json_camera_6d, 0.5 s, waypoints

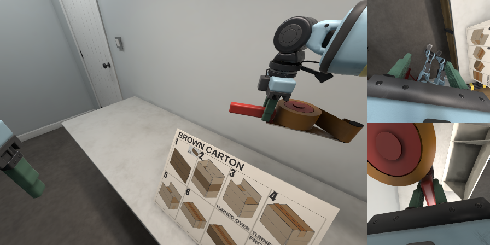R 253 -24 438, -1 83 56, -34 52 -78, 22. L -284 116 221, 0 83 56, 95 -18 26, 77. Base. Head 0 34. Camera 1361, 0 -83 -56
{"right": {"position": [0.253, -0.024, 0.438], "rotation": [0.939, 0.199, -0.281, -0.345, 0.524, -0.779], "gripper": 0.022}, "left": {"position": [-0.284, 0.116, 0.221], "rotation": [-0.321, -0.535, 0.782, 0.947, -0.181, 0.265], "gripper": 0.077}, "base": [0.000, 0.000, 0.000], "head": [-0.001, 0.599]}

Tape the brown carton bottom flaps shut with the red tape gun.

{"right": {"position": [0.253, -0.025, 0.437], "rotation": [0.939, 0.186, -0.290, -0.345, 0.529, -0.775], "gripper": 0.000}, "left": {"position": [-0.284, 0.116, 0.220], "rotation": [-0.321, -0.535, 0.782, 0.947, -0.182, 0.264], "gripper": 0.077}, "base": [0.000, 0.000, -0.021], "head": [-0.002, 0.600]}
